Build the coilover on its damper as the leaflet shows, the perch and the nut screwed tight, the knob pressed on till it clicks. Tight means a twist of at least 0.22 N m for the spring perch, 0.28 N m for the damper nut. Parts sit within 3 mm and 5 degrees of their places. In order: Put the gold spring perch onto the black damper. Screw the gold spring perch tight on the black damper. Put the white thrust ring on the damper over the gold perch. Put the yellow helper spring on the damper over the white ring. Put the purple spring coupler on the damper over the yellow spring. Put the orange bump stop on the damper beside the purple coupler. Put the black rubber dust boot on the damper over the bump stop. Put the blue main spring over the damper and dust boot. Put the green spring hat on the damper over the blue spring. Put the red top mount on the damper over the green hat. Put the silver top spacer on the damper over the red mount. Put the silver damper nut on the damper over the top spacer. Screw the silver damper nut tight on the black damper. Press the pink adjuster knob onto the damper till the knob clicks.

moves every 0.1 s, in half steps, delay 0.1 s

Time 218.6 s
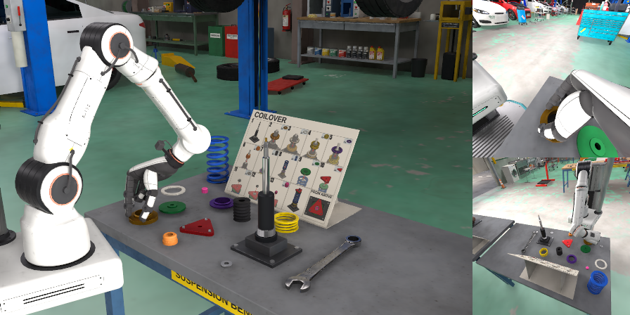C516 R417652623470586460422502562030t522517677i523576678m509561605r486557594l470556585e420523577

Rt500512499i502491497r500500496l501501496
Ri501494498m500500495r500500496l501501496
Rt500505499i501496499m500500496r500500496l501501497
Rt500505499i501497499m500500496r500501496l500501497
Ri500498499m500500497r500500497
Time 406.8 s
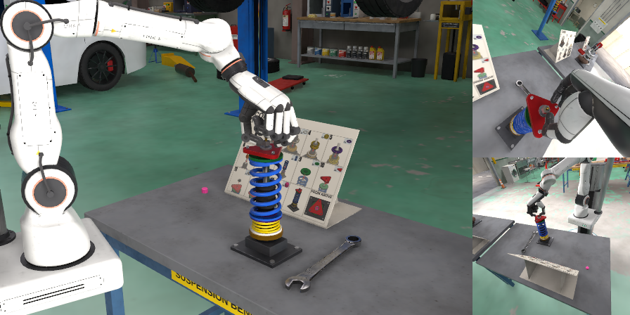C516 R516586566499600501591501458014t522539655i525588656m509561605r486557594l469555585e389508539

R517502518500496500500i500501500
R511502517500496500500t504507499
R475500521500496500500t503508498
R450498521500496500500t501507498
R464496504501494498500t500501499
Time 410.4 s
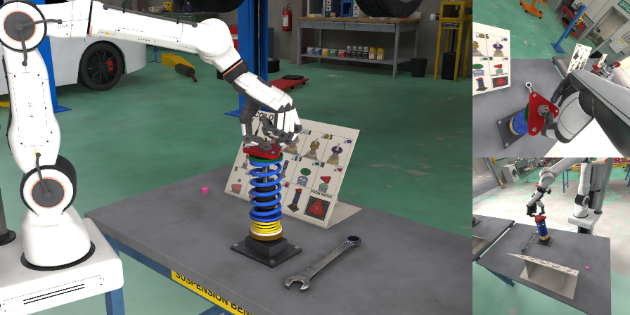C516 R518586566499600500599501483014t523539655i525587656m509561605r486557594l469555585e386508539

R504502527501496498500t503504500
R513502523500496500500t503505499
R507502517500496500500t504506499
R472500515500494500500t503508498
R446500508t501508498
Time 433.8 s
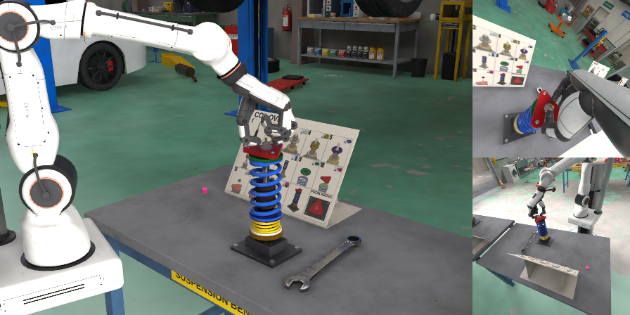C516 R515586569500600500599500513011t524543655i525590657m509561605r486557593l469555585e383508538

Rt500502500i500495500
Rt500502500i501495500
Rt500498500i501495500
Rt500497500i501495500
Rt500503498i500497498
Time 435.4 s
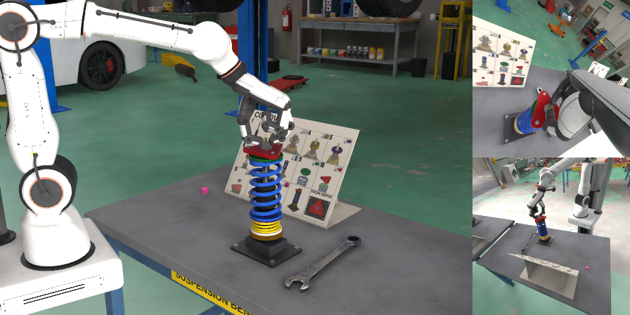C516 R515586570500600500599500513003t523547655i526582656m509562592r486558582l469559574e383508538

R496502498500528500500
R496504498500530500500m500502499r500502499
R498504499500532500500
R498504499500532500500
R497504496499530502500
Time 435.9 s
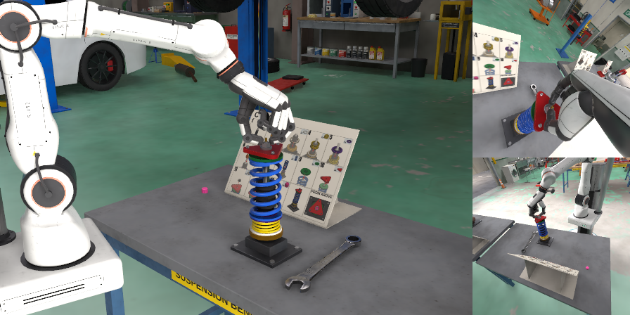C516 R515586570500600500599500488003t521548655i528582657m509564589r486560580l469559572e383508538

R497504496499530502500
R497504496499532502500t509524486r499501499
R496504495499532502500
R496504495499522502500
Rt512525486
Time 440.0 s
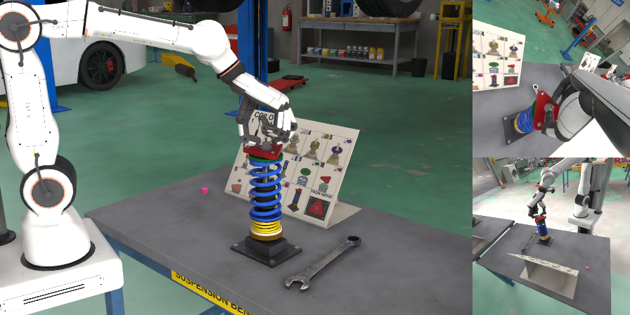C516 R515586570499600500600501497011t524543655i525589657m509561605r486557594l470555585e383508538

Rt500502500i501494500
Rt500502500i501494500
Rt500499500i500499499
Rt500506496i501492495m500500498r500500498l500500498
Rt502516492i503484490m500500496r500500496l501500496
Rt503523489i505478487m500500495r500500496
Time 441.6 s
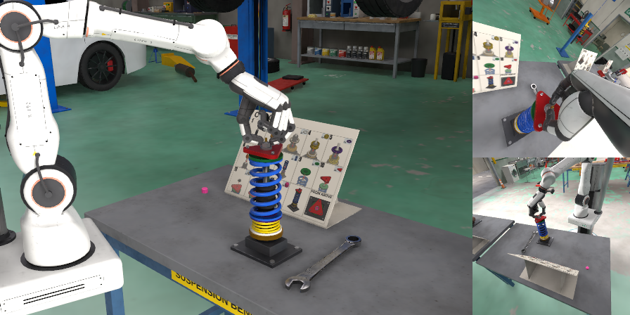C516 R515586570500600500599500489003t523548654i526582657m509562590r486559581l469558573e384508538

R498502499500532500500
R497502496500532500500
R497502496499530502500
R497502496499532502500t508524488r500502499
R496502495500532500500
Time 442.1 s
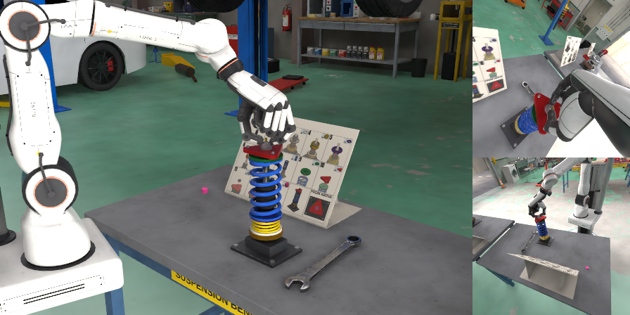C516 R515586570500600501593500463005t519547655i526582658m509564589r486560580l469559572e387508539

R496502495500532500500
R497502494499522502500t512524487i504476484
hold
hold
Rt511520490i502480488
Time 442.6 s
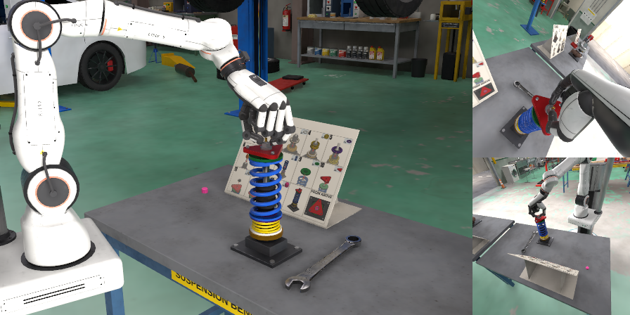C516 R515586570500600500584500446005t517547655i527582658m509564589r486561579l469559572e391508541

Rt505508497i501492496
Rt497500500i496502501
Rt497498500i493504501
R497502496t498497500i498503500
Rt499497500i499503500
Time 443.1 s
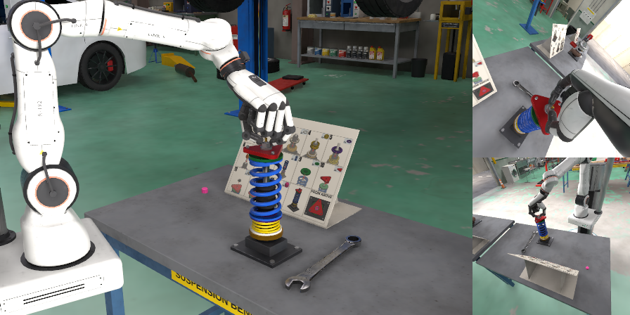C516 R515586570500600500584500445005t517547654i528582658m509564589r486561579l469559572e391508541

Rt501495500i499506499m500499502r500499501l500499501
Rt504494500i498509499m500499508r500498506l501498505
Rt506497500i498506499m500499508r500498505l502496506
Rt505500500m499500509r500498508l501498507
Rm499499508r500500505
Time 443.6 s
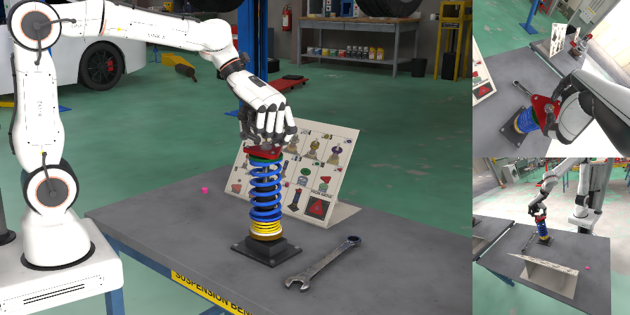C516 R515586569500600500583500445016t521540654i525592657m509563596r486559584l470556576e391508541

Rt502501500m500499506r500501505l500500503
R500500500500498500500m500500503r500500503l501500502
R500500500500484500500m500500502l501500503
R500500500500466500500r500499502
R499498497500458500500l500500502
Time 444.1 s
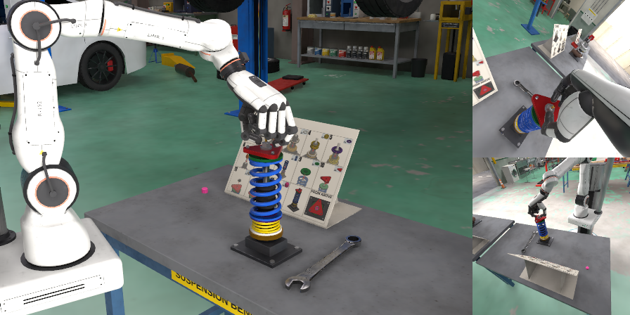C516 R515587570500600500586500449015t524541654i525592657m509562605r486559591l470555583e391508540

R499498497501456498500r500499502
R501498498501456498500
R500496500501458498500
R498498499503474499500
R499498497
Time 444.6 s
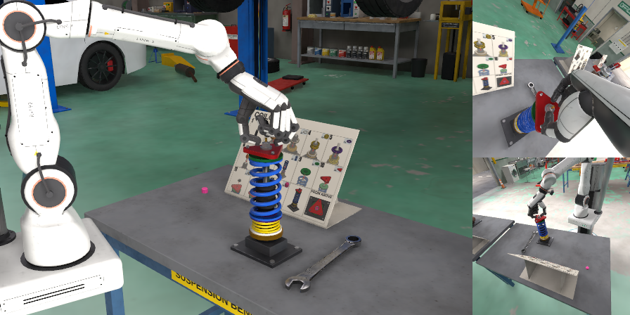C516 R515586570499600499599501487015t524541654i525592657m509561605r486557594l470555584e385508538

R499498497501498498500
hold
hold
Rt500502500i500497500
Rt500505500i500495500
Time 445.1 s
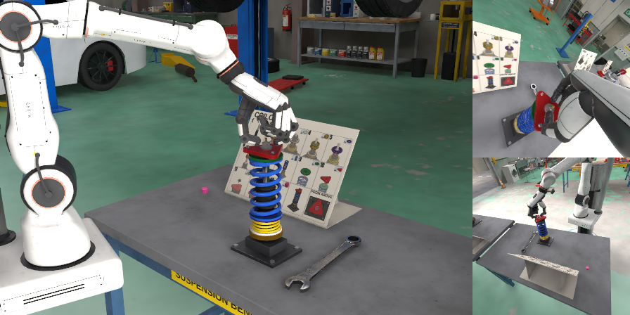C516 R515586570500600500600500491015t524541654i525592657m509561605r486557594l470555584e384508538

Ri500495500
Ri500494500
Rt500502500i500494500
Rt500502500i501494499
Rt500497500i501494499
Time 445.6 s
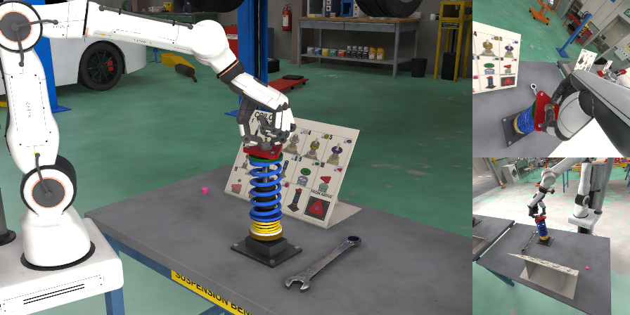C516 R515586570500600500600500491005t524546655i525584657m509561605r486557594l470555584e384508538

Rt500499500i500499500
Rt501508497i501493496m500501498r500500498l500500499
Rt502518493i503485491m500500496r500500496l501500496
Rt503524488i505478486m500500495r500500496l501501496
Rt503522489m500500495r500500496l501501496
Rt503524489i505477486m500500495r499500496l501501496
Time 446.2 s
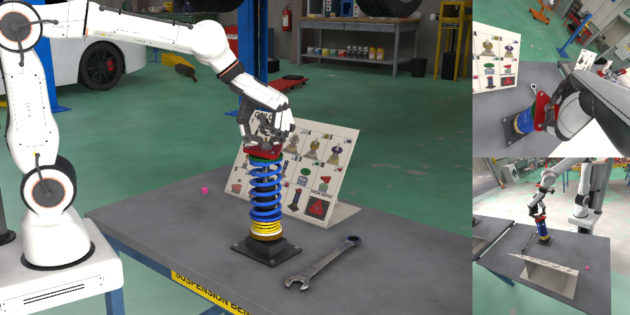C516 R515586570500600500600500491003t524547654i526582657m509562601r486557590l470556581e384508538

Rm500500496r499500496
Rm500500496r500501496l500501497
R500500500500502500500i505476485m500500496r500501496l500501497
R498500499500512500500t503523488m500500496r500501496l500501497
R498500499500524500500m500501496l500501497
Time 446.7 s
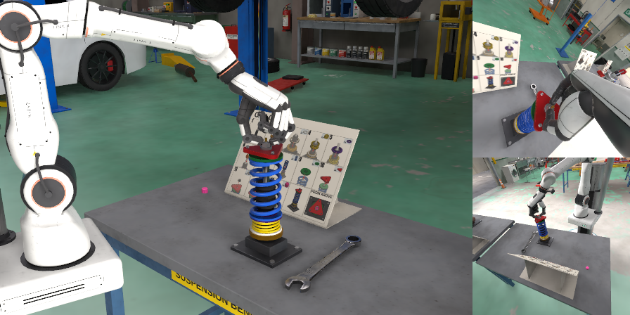C516 R515586570500600500600500491003t524548655i526582657m509562594r486558584l470558576e384508538

R498500499500528500500r500502498l500501498
R498500499500530500500m500502498l500501499
R499500497500530500500r499502498l500501499
R499500497499530502500
R497502496499532502500
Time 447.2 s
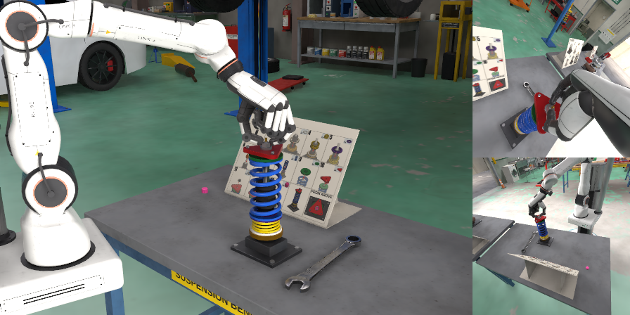C516 R515586570501600501594500467004t521548655i527582658m509564589r486560580l469559572e386508538

R497502496499532502500t509524488i504476485
R496502495499532502500
R496502495500530500500
R495502493500520500500
R495502493t513525487r500501500
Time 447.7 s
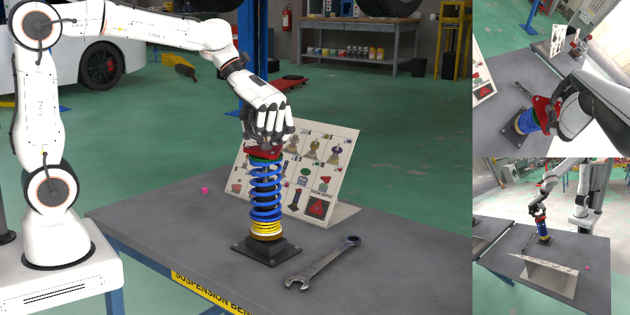C516 R516586570501600500582500443005t517547655i526582658m509564589r485560579l468560572e392508541

hold
hold
Rt508514494i502486493
Rt501501499i500498499r500499500
Rt500499500i500501500
Rt499498500i500502500
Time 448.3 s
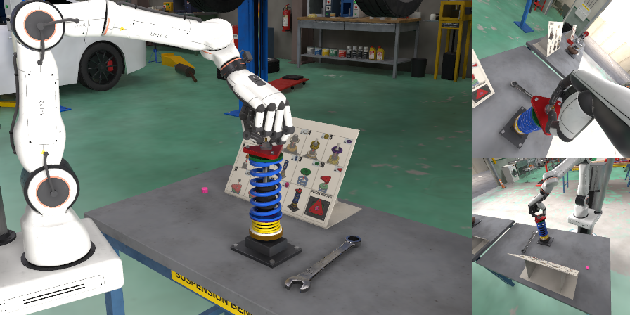C516 R515586570500600500580500440005t518547654i526582658m509564589r486560580l469560572e393508541

Rt499497500i500503500
Rt500497500i500503500r500501500
Rt502493500i498509499m500499505r500499502l500499502
Rt505496500i498507499m500498510r500498509l501497507
Rt506499500m500497511r500499507l501498505
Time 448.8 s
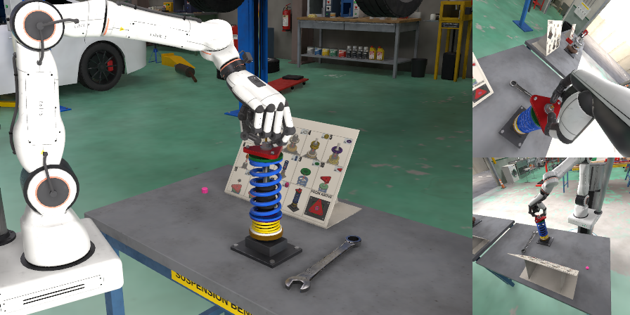C516 R515586569500600500580500440015t518541654i525590657m509563593r486559581l468559573e392508541

Rm500500508r500499504l501498508
Rm500500506r500500503
Rt501500500l501498504
R500500500500492500500t501500500r500500503l501500502
R500500500500474500500r500500503l501500502
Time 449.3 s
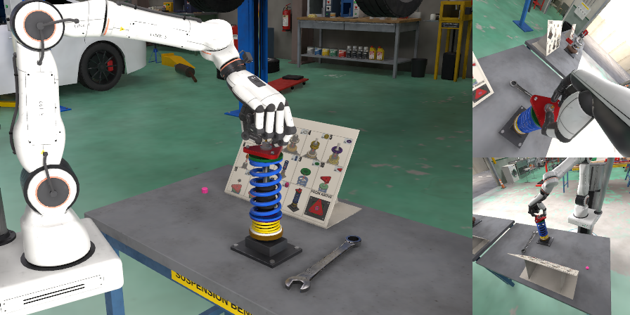C516 R515586569500600500580500440015t524541654i524592657m509561605r486558590l470555583e393508541

R500498500500462500500r500500503
R500496500500456500500r500499502
R501498498500456500500r500499502
R499498497503456499500
R499498497503464499500
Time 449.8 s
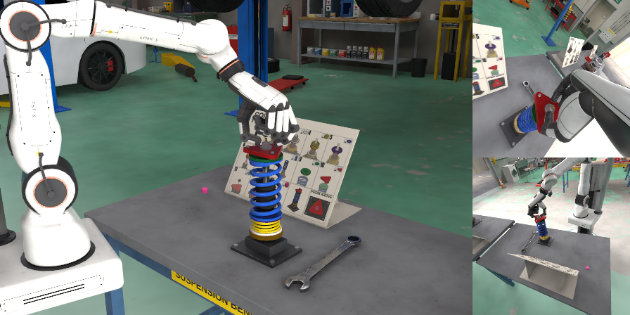C516 R515587570499600499596501473015t524541654i524592657m509561605r486557594l470555585e387508539

R501496498501482498500
R500498500501496498500
hold
hold
Rt500505500i500495500
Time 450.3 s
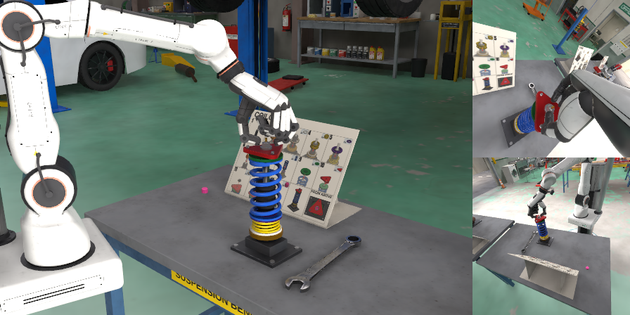C516 R515586570500600500599500485015t524541654i524592657m509561605r486557594l470555585e384508538

hold
Ri501495500
Rt500502500i501494500
Rt500497500
Ri500494500
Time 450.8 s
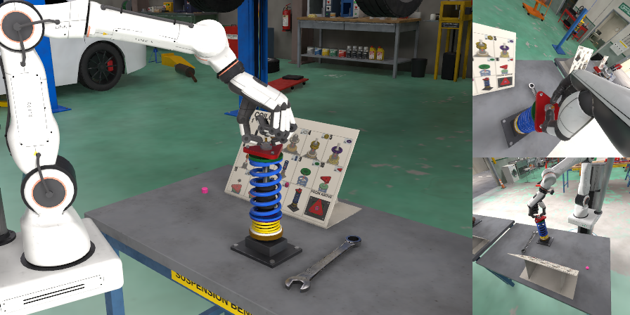C516 R515586570500600500599500485006t524546655i525585657m509561605r486557594l470555585e384508538

Ri500494500
Ri500498499
Rt501507498i501495497m500500499r500500499l500500499
Rt502515495i503488493m500500496r500500496l500500497
Rt502522491i504481489m500500495r500500496l501500496
Rt502523490i504478486m500500495r500500496l501501496
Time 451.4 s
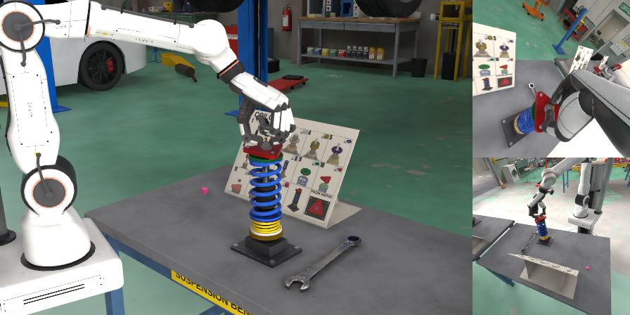C516 R516586570500600500599500485004t525546654i526581657m509561603r486557592l470555584e384508538

Rt503524489i505476485m500500495r500500496l501501496
Ri505476485m500500496r500500496l501501496
Rm500500496r500501496l500501497
Rm500500496r499501496l500501497
Rm500500496r499501496l500501497
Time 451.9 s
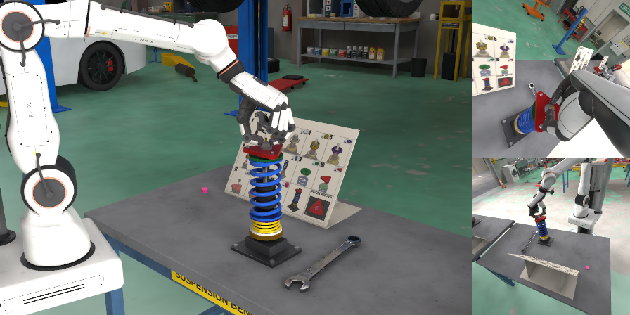C516 R515586570500600500599500485003t524547654i526581658m509562595r486557585l470557577e384508538

R498502499500506500500m500501496r499501496l500501497
R499502497500516500500
R497502496500526500500m500502498r500502498l500501498
R497502496500530500500
R497502496500532500500
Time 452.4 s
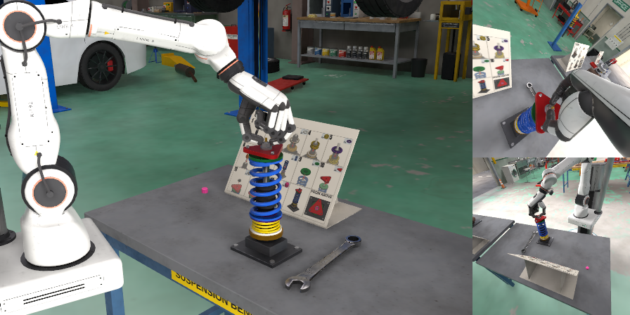C516 R515586570500600500597500475004t523547654i525581658m509563590r486559580l469559573e385508538

R497502496499532502500r499502499
R496502495499532502500
R497504494499532502500
R495504493499534502500
R495504493499534502500t511524488
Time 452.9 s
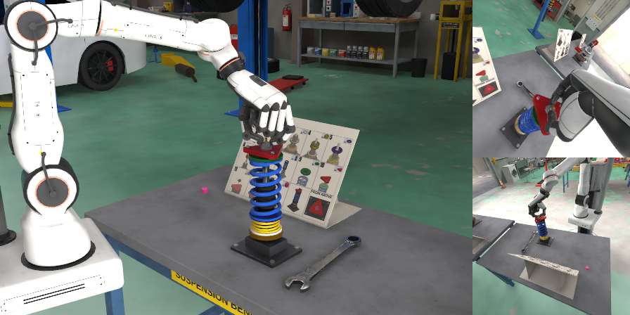C516 R516586570500600500587500450005t518547655i526582658m509564589r485561579l469559572e390508540

R495504493500528500500
R493504492500516500500
R493504492
Rt514525488
hold
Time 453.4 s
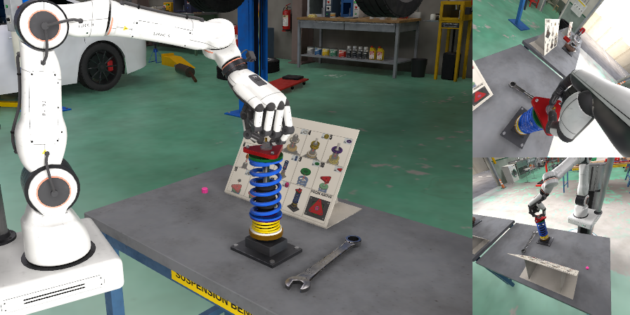C516 R516586571501600500577500436005t517547654i526582658m509564589r485561579l469559572e394508542

Rt507514494i502486492
Rt498502499i500498499
Rt497499500i500501500
Rt497498500i500502500
Rt498497500i500502500
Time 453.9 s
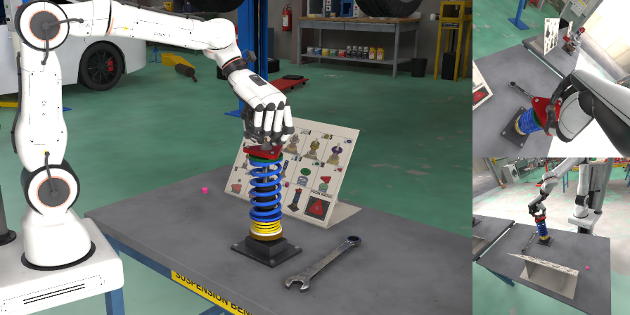C516 R515586570500600500577500436006t519546654i526583658m509564589r485561579l469559572e394508542

Rt500497500i500502500
Rt502493500i499510499m500499505r500499502l500499502
Rt505496500i498511498m500498510r501495505l501497508
Rt505499500i498506499m500497511r501498506l500499506
Rt504502500i499500500m499500508r501497506l500499503
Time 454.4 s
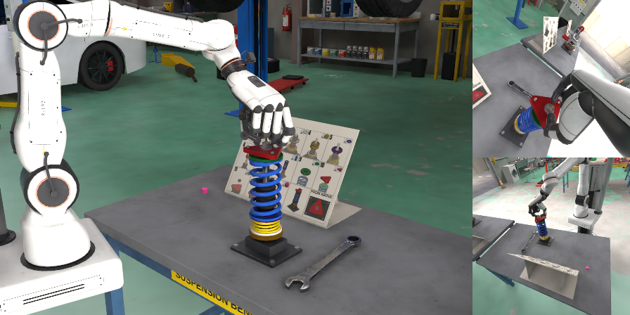C516 R515587569500600500576500435017t519539654i525593657m509562595r485559582l469557575e394508542

Ri500498500m499501506r500499509l500500502
Rm500501504l501500502
R500498500500490500500t501500500l501500502
R500498500500472500500t501500500r500501502l500500502
R499498497500458500500l500500502
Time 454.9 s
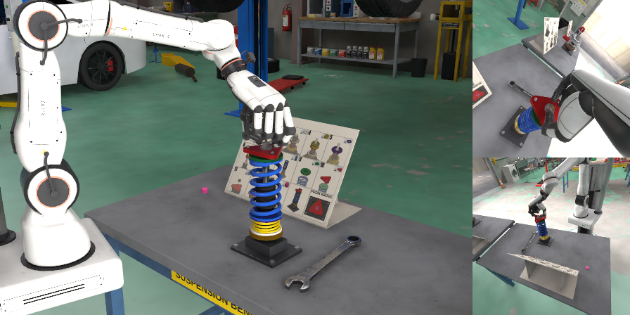C516 R515587570500600500578500437015t523541654i524593657m509562605r486557593l469557581e394508542

R499498497500454500500l500500502
R499498497501454498500
R500498500503452499500l501499501
R498498499503460499500l501499501
R499496497501480498500l501499501
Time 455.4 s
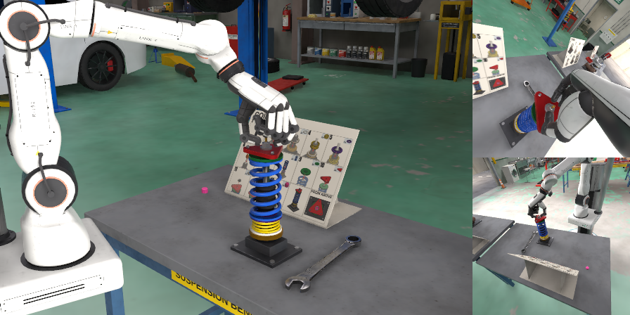C516 R515587570499600500597501475015t524541654i524593657m509562605r486557594l469556583e386508538

hold
hold
hold
R500480500t500497500i500503500
R502456501
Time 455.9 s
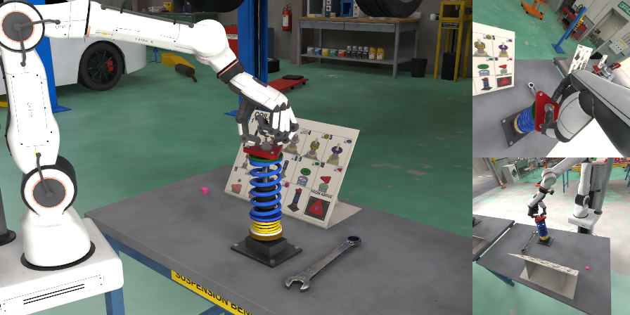C516 R515586569500600500599500483015t524541654i524593657m509562605r486557594l470555584e384508538

R498428504t500497500
R493418514500502500500
R476452550500506500500
R460500589500510500500
R451532610500512500500
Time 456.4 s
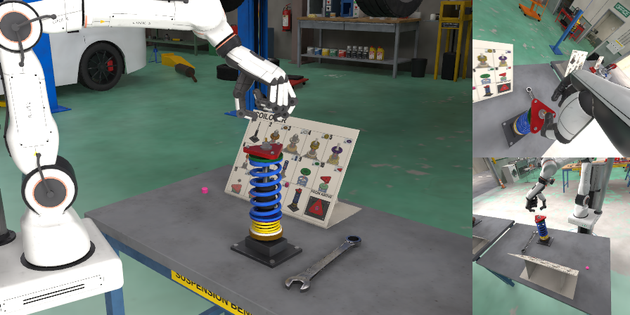C516 R513571574500600500598500481020t524538654i524596657m509562605r486557594l470555584e383508537

R450536612500512500500
R448540611499512502500
R450542607501512503500
R454550609502512501500
R456554606502512501500
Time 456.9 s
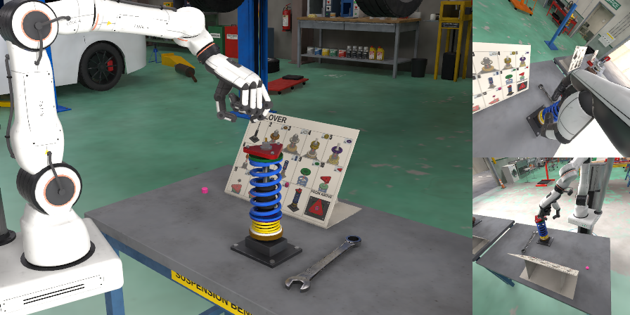C516 R500581604502600499595498469020t524538654i524596657m509562605r486557594l470555584e390508540

R455564603501512503500
R455570598501512503500
R460574594502512501500
R460576592502512501500
R461582586502512501500
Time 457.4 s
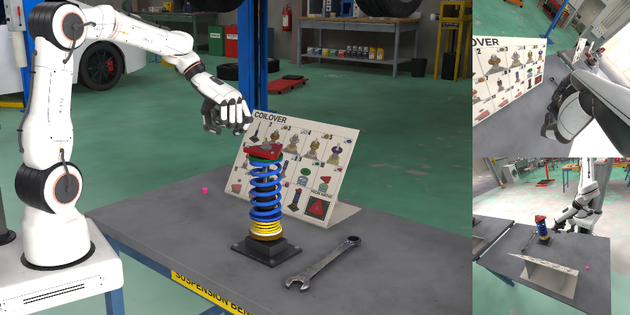C516 R488598632502600499591497458020t524538654i524596657m509562605r486557594l470555584e400511557

R463586582502512501500
R466586577502512501500
R466586577502512501500
R464588576502512501500
R463588575503512499500
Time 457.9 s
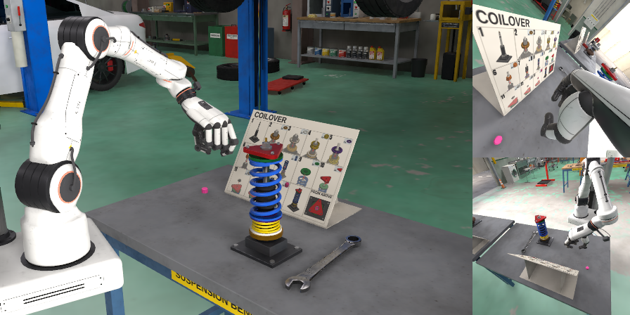C516 R479621654502600498585497447020t524538654i524596657m509562605r486557594l470555584e407520581

R464586573503510499500
R467576566502510501500
R475560552502508501500
R484538535502504501500
R492516516
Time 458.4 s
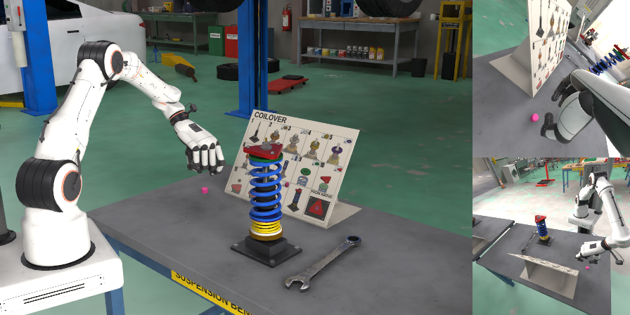C516 R470643673503600497578496438020t524538654i524596657m509562605r486557594l470555584e409537602

hold
hold
hold
hold
hold
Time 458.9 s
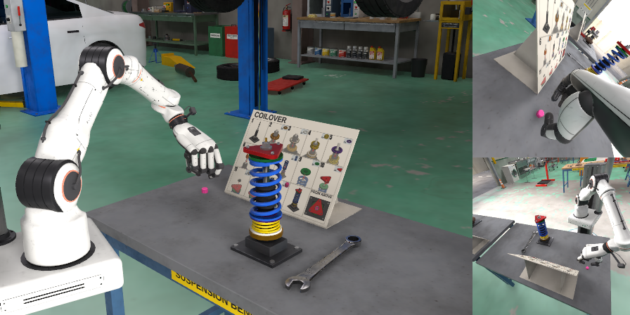C516 R469645676502600498578497438020t524538654i524596657m509562605r486557594l470555584e409539604

hold
R499496497
hold
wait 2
R500520500
R500542500
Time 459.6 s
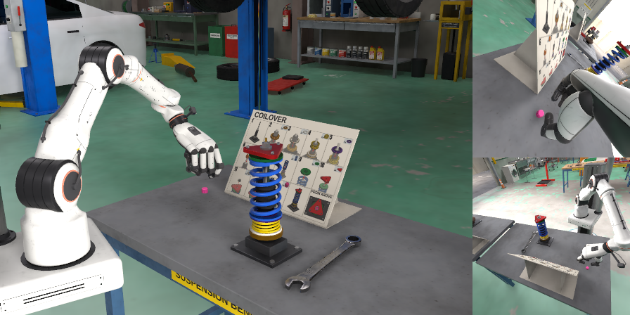C516 R469645676502600498578497438020t524538654i524596657m509562605r486557594l470555584e409539604

R498554499
R496550498
R498538499
R498526499
R500510500
